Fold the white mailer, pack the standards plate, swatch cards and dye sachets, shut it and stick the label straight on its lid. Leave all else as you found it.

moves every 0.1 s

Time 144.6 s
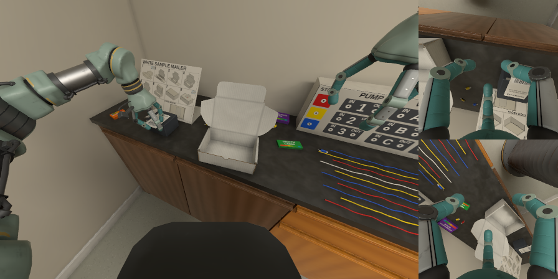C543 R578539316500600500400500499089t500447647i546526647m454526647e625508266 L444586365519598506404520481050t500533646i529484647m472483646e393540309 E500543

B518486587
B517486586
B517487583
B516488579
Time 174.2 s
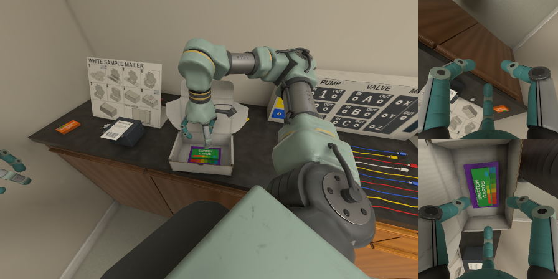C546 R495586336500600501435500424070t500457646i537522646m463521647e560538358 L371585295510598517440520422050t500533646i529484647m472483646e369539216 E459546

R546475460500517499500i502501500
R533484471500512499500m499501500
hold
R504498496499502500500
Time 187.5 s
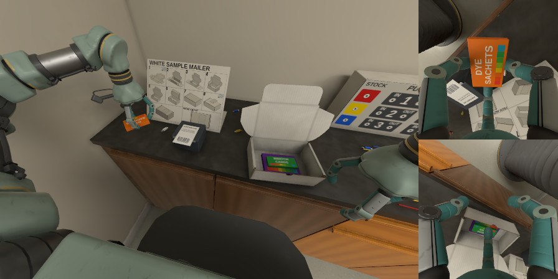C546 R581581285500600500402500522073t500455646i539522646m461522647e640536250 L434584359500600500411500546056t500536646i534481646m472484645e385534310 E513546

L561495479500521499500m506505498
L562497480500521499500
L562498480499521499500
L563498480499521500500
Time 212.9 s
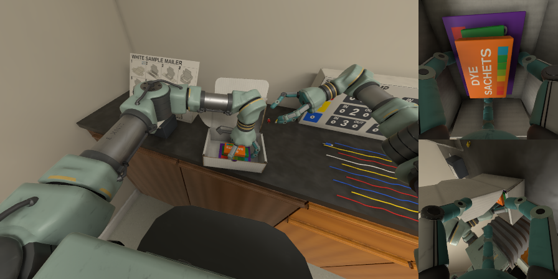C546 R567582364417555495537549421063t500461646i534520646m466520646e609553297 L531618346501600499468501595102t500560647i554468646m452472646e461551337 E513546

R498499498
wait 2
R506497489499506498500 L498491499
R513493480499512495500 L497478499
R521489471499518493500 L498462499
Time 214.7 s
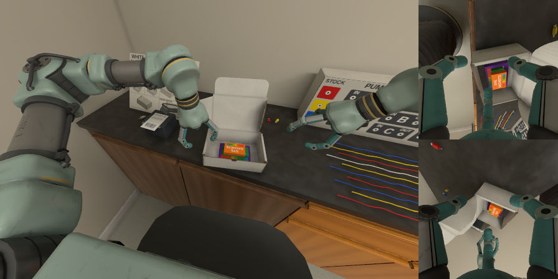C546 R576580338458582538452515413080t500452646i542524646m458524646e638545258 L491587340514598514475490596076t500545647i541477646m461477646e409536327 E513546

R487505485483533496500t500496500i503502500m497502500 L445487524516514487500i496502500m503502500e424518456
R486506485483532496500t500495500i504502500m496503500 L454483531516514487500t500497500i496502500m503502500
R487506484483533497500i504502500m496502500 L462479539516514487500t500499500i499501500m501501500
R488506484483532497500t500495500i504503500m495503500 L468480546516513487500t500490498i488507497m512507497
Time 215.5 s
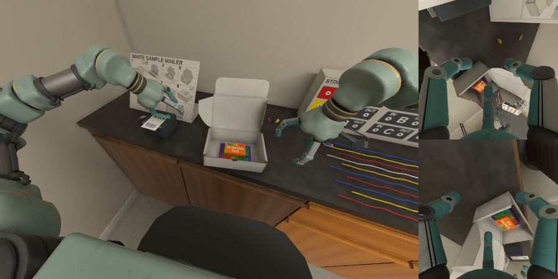C546 R568585327493598518403497477102t500440646i551529647m449529647e629535275 L465579371549579537497460591062t500539646i534480647m467481646e381548308 E513546

R478509490484532497500t500496500i504502500m496502500 L507521560
R468509496485528497500i503502500 L506519554
R456509506490519498500 L503512535
R446509517495509499500
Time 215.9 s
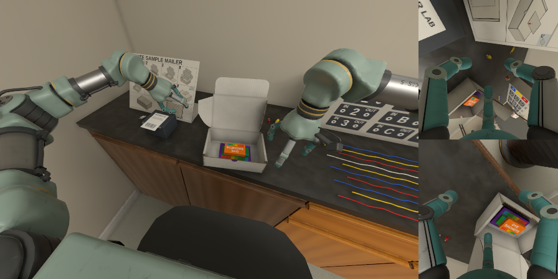C546 R557589325500600500401500512110t500437646i555531647m445531647e617535287 L466586391550579536497459591063t500539647i535480647m466481646e389551316 E513546

R441508525 L500499501
R442509531
R448512536
R457520539
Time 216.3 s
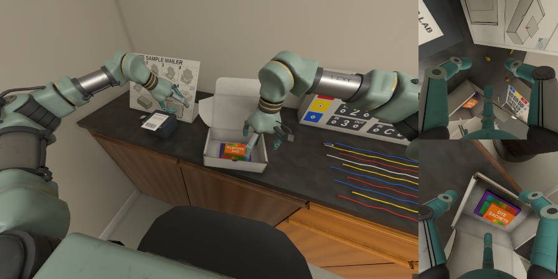C546 R537592335501600499401501514111t500437646i555532647m445531647e600536302 L466586391550579537497459591063t500539647i535480647m466481646e390551317 E513546

R471536532
R485549522
R496553509
R501545502
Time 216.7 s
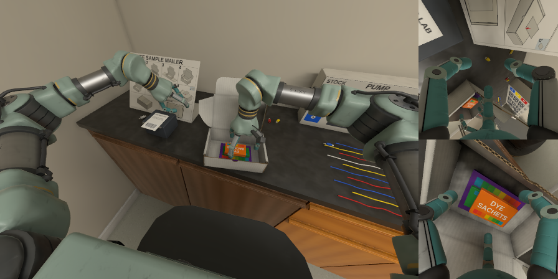C546 R529607345500600499401501514111t500437646i555532647m445531647e590546307 L467586391549579537497459591063t500539647i535480647m466481646e391551316 E513546

R502533499
R502524498 L500498498
R501518498
R500515498
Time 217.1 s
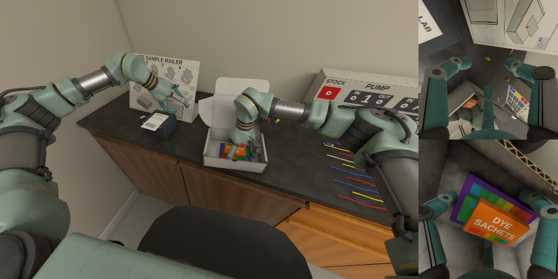C546 R529618345500600500401500514111t500437646i555532647m445531647e590553308 L466586391549579537497459591063t500539647i535480647m466481646e390551317 E513546

R500510498
R501509498m500501500
hold
Rm500502501
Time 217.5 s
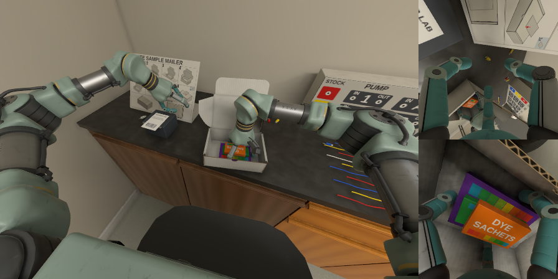C546 R529618346499600500401499514111t500436646i555531646m445531646e590554309 L466586392550579537497459591063t500539647i535480647m466481646e390551317 E513546

hold
Rt500501501
Ri499502501m499503501
L502499500
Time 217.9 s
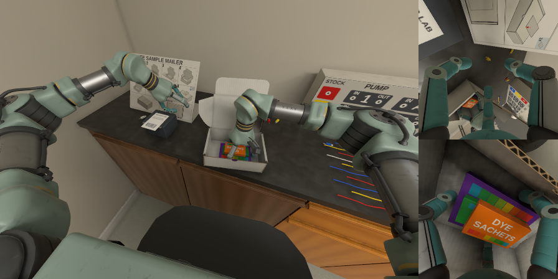C546 R529618346500600500401500514111t500436647i555531646m445531647e590554309 L466586392549579537497459591063t500539647i535480647m466481646e390551318 E513546

L503499500
Ri499502501m499503500
hold
hold
Ri499502501m499503500 L514498498e508496506
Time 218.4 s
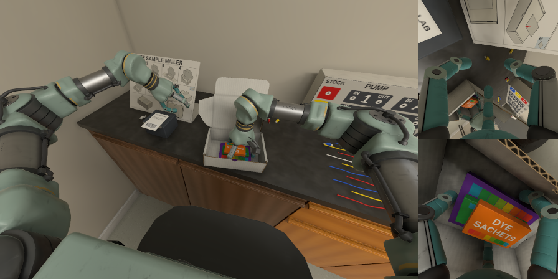C546 R529618346500600500401500514110t500437647i555531646m445531647e590554309 L467586392549579537497459591063t500539647i535480647m466481646e391551318 E513546

L527498496
Rm499504500 L538497492
L536496487
Ri498503501m498504500 L525492478
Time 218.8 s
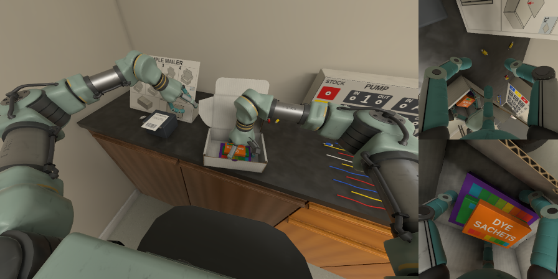C546 R529618346500600500401500514110t500437647i555532647m445531647e590554309 L477585390549579537497459591062t500539647i535480647m466481646e395550321 E513546

L514489471
L515488466m492496501
Rt500501500 L521489466m490495502
Rm499504500 L527492473499504499500m488494502
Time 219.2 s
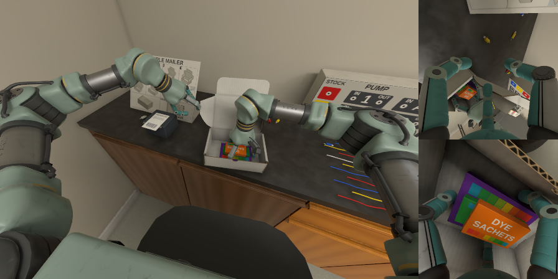C546 R530618346499600500401499514111t500436647i555531647m444532647e591554309 L482582380550578537497459591057t500539647i535480647m474484645e395548320 E513546

L529496481499509497500m486494503
Ri499503501 L526500491498515495500m486493503
Rt500501500m500503500 L521501498499518494500m489495501
L515501502499520493500
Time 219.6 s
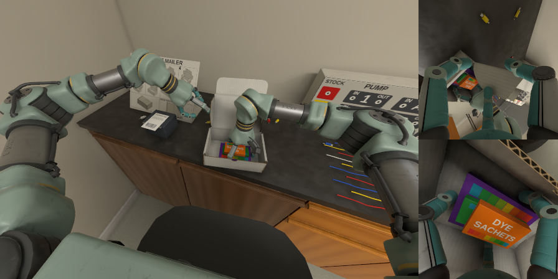C546 R529618346499600500401499514112t500437647i555532647m444533647e590554309 L490581375557577530506460591065t500539647i535480647m464479647e397550323 E513546

Rm500502500 L512500502499520492500m495499500
Ri500503501 L511501502499520491500m497500500
L511501503499520491500m498501500
Rm501501500 L511501503499521492500m499502500
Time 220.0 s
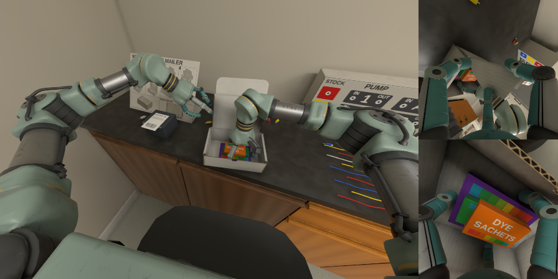C546 R529618346499600499401499514112t500437646i555532647m444533646e590554309 L495581375571570511527459587066t500539647i535480647m462477647e400554324 E513546

L511501503499521492500m500502500
Ri500503500 L512501503499520492500m500502500
L513501503499520492500m500502500
Rm501500500 L515501503499520492500m500502500
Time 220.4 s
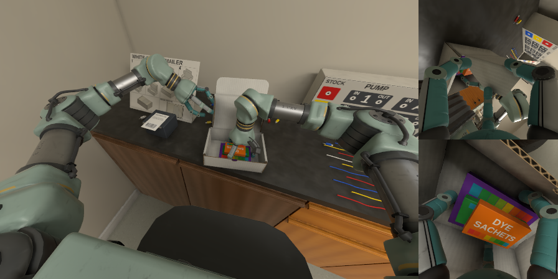C546 R529618346499600499401499514112t500436646i555532647m444533646e590554309 L499582376577563491544457579065t500539647i535480647m464478647e407558328 E513546

Rm501500501 L518501502499520492500m500503500
L524502501499517493500m500503500
Rm502500501 L528502500499514495500m500503501
L522502499500508497500
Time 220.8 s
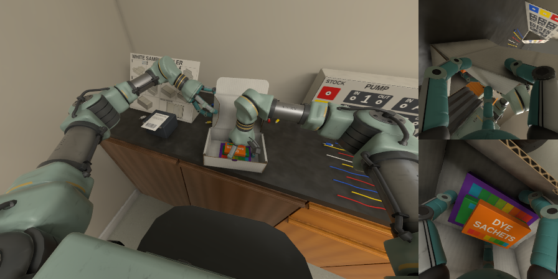C546 R529618346499600500401499514112t500436646i555532647m444533646e590554308 L505582376579556474555454569064t500539647i535480647m465480646e420559334 E513546

Rt500501501 L512500499m500502500
hold
Rm502499501 Lm501502500
Lm501501500
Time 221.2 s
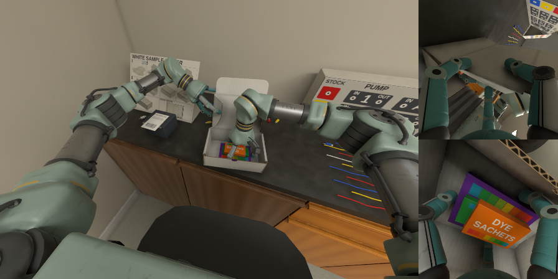C546 R529618346500600500401500514112t500436647i555532647m444533646e590554309 L509582376579554470558453566064t500539647i535480647m465481647e423559335 E513546

hold
Rm503499501
L501500500m502501500
hold
Lm502501499
L501500499
Rt500502500 Lm503501499
Ri501503501m504498501
hold
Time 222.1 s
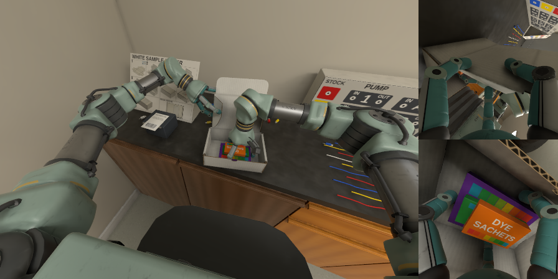C546 R529618346499600500401499514112t500436647i555532647m444532647e590554309 L509583376579554471558453567064t500539647i535480647m465481646e424559335 E513546

Lt500495500i495503500m501499500
hold
Lt500495500i495503500
Lt500495500i495503500m501500500
Ri501504500m504497501 Lt500499500i495503500m501500500
Lt500501500i494503500m501500500
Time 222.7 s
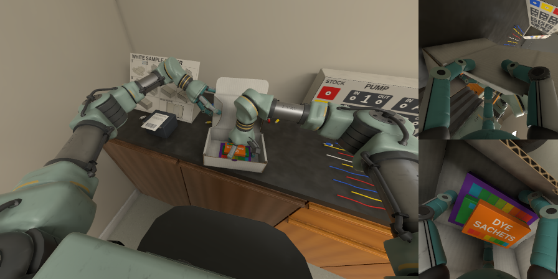C546 R529618346499600500401499514112t500436647i555532647m444532647e590554309 L509583376579554471558453567056t500534647i528485647m463479647e423559335 E513546

Li494503499m501500500
Li493503499
Rm505497501 Li493503499m501500500
Lm501500500
Li493502499m501500500
Ri501504500 Li493502499m501500500
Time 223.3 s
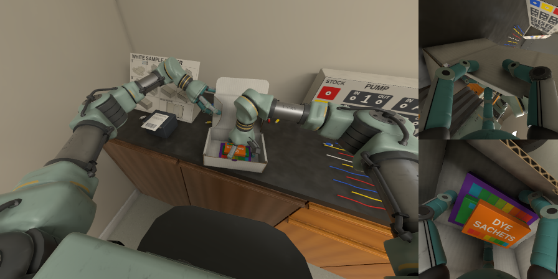C546 R529618346499600500401499514112t500436647i555532647m444532647e590554308 L509583376579554471558453567055t500535647i524488647m462478647e423559334 E513546

Rm505496501 L501498498i493502499
Li493502499m500501500
Li493503499
Li493503499m500501500
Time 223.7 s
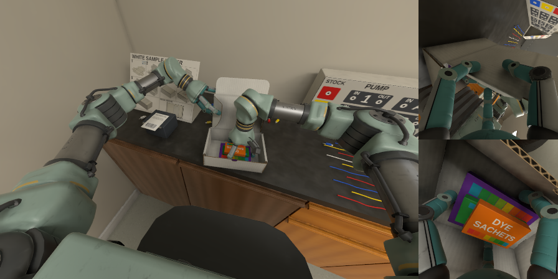C546 R529618346499600500401499514111t500436647i555532646m445532647e590554308 L509583376579554471558452566054t500535647i521489648m461477647e423559334 E513546

Li492503499
Li492502499
Li492502499
L504499498i491503499m500501500
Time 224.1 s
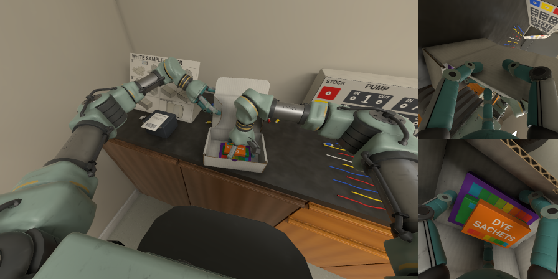C546 R529618346499600500401499514111t500436647i555532646m445532647e590554308 L509583376579554471558452566052t500535647i518492649m460476647e423559334 E513546

Rt500503500m506496501 L506499498i491503498m500501499
L508499498i490503498
L508499498i491503498
L508498498i492502499m499502500
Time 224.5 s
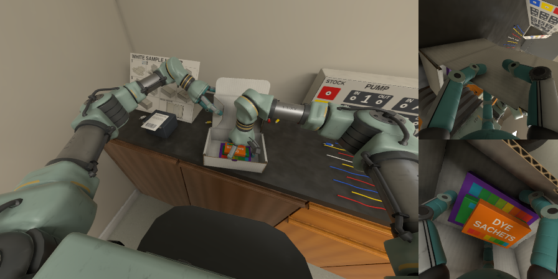C546 R529618346499600500401499514111t500436646i555532646m445532647e590554308 L511583376579554471558452566047t500535647i511496648m460475646e425560335 E513546

L508498498i492502499
L508498498t500496499i493502497m504504500
Rt500503501 L507499498t500493498i491503494m508506499
Lt500493498i491503494m508506499
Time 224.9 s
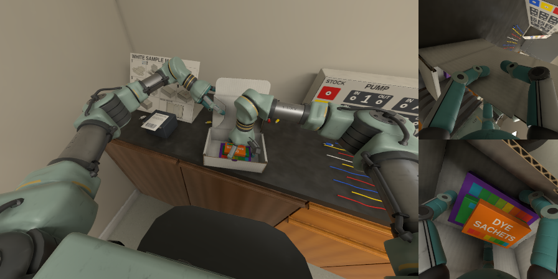C546 R529618346499600500401499514111t500436646i555532646m445532647e590554308 L514583376579554471558453566037t500530645i506499645m464477646e426559335 E513546

Lt500495499i492502496m506505499
Lt500497500
Ri500504501 Lt500498500i493501498m505504499
Lt500498500i493502498
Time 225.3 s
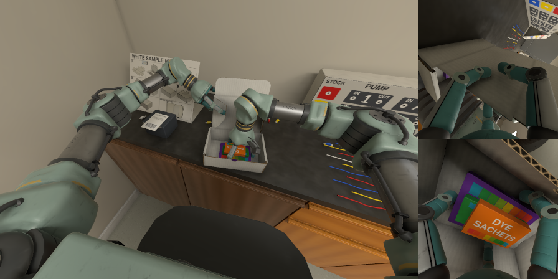C546 R529618346500600500401500514111t500437647i555532646m445532647e590554308 L514583376579554471558453567031t500527645i504500645m466479646e426560335 E513546

Lt500498500
Rm506495501 Lt500498500i493502497m505504499
Lt500497500i492502497m506504499
Rt500502501 Lt500496499i491502496m507505499
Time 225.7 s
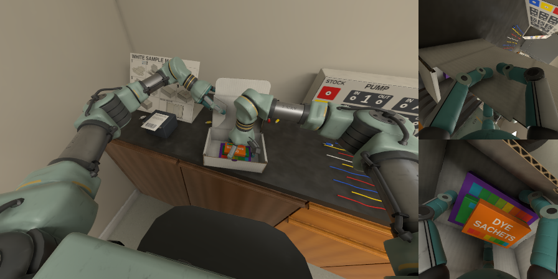C546 R529618346499600500401499514111t500437647i555532647m445532647e590554308 L514583376579554471558453567025t500523645i501502645m469481646e426560335 E513546

Lt500495499i490503495m508505498
Ri499505500 Lt500495499i489504495m509506498
Lt500495498i488504494m509506497
Lt500495498i489503494m510506497
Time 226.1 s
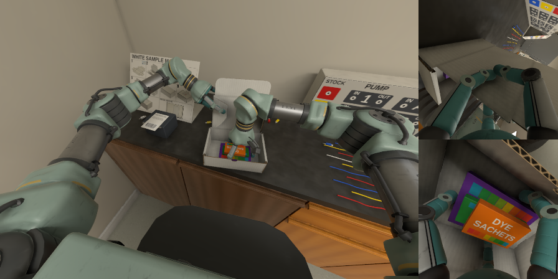C546 R529618346500600500401500513111t500437647i555532647m445532647e590554308 L514583376579554471558453567020t500518644i496505643m475486644e426560335 E513546

Rt500502500 Lt500494498i489503493m510506497
Rm505496501 Lt500493498i490504493m509505497
Lt500493498i490504492m509505497
Lt500492498i490505492m509505497
Lt500492497i489506491m510506496
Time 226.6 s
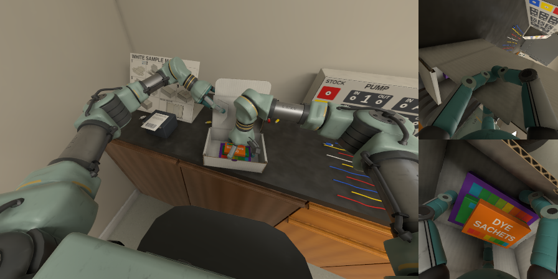C546 R529618346500600500401500513111t500437647i555532647m445532647e590554308 L514583376579554471558453567014t500514644i493505642m480488644e426560335 E513546

Ri499504500 Lt500491496i488506490m511507495
Lt500490495i487507489m513508494
Lt500489495i486507488m514508493
Rt500502500 Li485508487m515509493
Lt500488494i485508486m515509492
Lt500487493i484509485m517510491
Li483509484
Lt500486492i482510483m519511490
Ri499504501 Lt500485492i481510482m519512489
Lt500485491i481511481m520512488
Lt500484491i480511480m521513488
Lt500483490i479511479m522513487
Rm505497501 Li479512478m523514486
Lt500482489i478512477m524514485
Lt500481488i477513475m525515484
Li477513474m526515483
Lt500480487i476513473m526516482
Li475514472m527516481
Rt500501501 Lt500479486i475514471m528517481
Lt500478486i474514470m529517480
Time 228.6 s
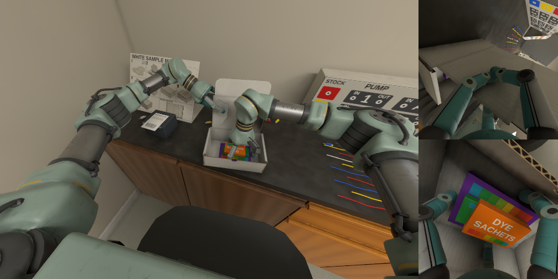C546 R529618346499600500401499513111t500437646i555532647m445532647e590554308 L514583376579555471557453567013t500512643i492505642m481489644e426560335 E513546

hold
Ri498503501
L500498499500501500500
hold
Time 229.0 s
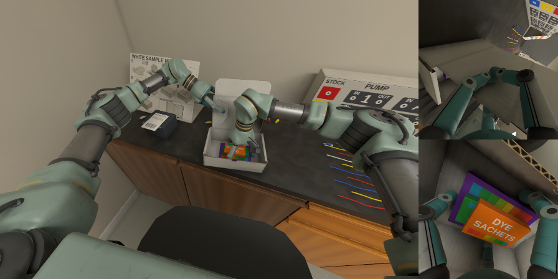C546 R529618346500600500401500513111t500437647i555532647m445532647e590554308 L514583376578555471558453567012t500511643i492505642m481488644e426560335 E513546

hold
hold
hold
Rm504497501
hold
hold
Rt500501500i498503500
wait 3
Rm504498501
hold
Ri498503501 L499497498t500482489i480511477m526516484
L498497498501501500500t500493497i498501494m517510494
L498497497t500511503i525486504m500501502
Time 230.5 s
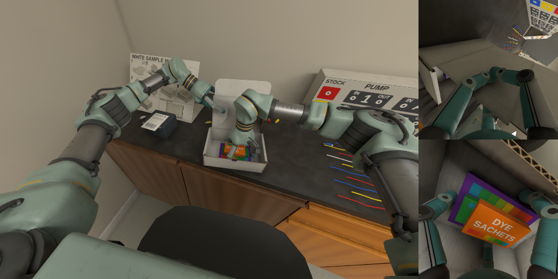C546 R529618346500600500401500513111t500437647i555532646m445532647e590554308 L514582376578555470558453567012t500512644i493504642m482488644e426559335 E513546

L497497497502501500500t500515503i527484505m497499503
L492498497t500513502i527484506m495500502
L488498498501501499500t500515501i527482503m486494502
L477499500t500514500i526482499m482492500
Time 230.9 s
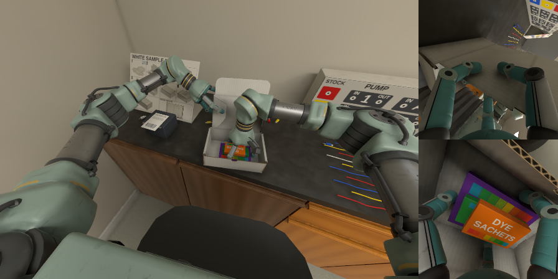C546 R529618346499600500401499513111t500437647i555532646m445532647e590554308 L511581375578555471558452565038t500528646i523488647m476486647e424559335 E513546

L467500501501501500500i523484498m483492499
L454499504i509494499m491495499
L445498507i497502501m500499500
L454497507i492505501m504501500
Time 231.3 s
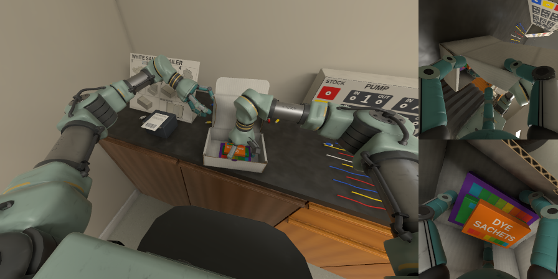C546 R529618346499600500401499513111t500437647i555532646m445532647e590554308 L497581376578555471559451564071t500539646i541476646m462479647e416558332 E513546

L474498503
L493499500m503501500
Ri498503501m504499501
Li499501500
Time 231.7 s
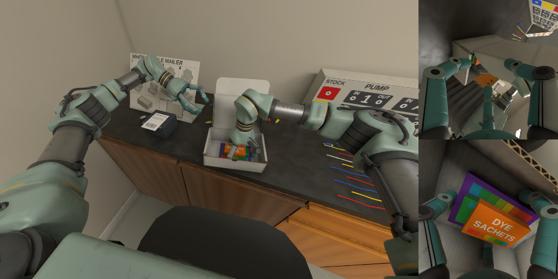C546 R529618346499600500401499513111t500436647i555532647m445531647e590554308 L490581378578555471559451564063t500539646i535480646m466480647e413557331 E513546

L501499498499500500500t500499500m501501500
R500493498 L496500492494493504500t500497500i496502500m504503499
R498471499 L490500483487483509500t500500501i500501500m501501500
R497449498 L484501476482475514500t500496499i495503499m505503499
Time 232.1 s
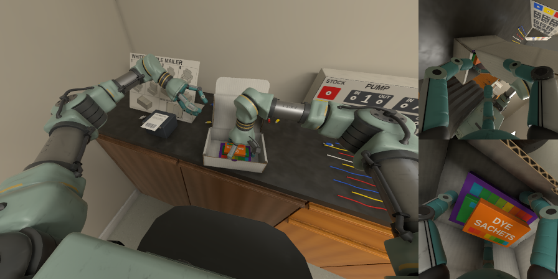C546 R529616345500600499401500514109t500437647i554534647m447531647e589552308 L489582375578557473556458572058t500537646i533481646m468482646e409557328 E513546

R498434494i501498500m501499500 L482500471480471515500t500499500i499501500m500500501
R502432488i499496499m501499499 L482501470479471516500t500497500i497502500m503502500
R508434485500501500500t500499500i498496499m502498499 L483501471479471516500t500500501i500500501m500500501
R513435485500501500500i492494499m509495499 L484501473478471516500e476487484
